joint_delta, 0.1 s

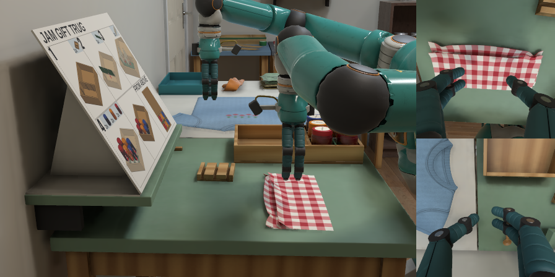R joints 123 70 -68 82 99 -103 -52, 591 -255 137, 1 -1 -100, -7 100 -1, 20, tips 0 -20 145, 12 18 147, -12 18 146. L joints 116 69 -63 127 -77 97 -4, 409 138 75, 1 1 -100, 0 -100 -1, 69, tips 0 44 146, 12 -43 147, -12 -42 147. Torso joints 306. Base. Camera 505 1112 427, 6 -95 -29, -100 -6 -1

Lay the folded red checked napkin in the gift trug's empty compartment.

R500500500500500500500509t500494503i500507502m500507502 L500500500500500500500501t500501500i500500500m500500500 B500500500
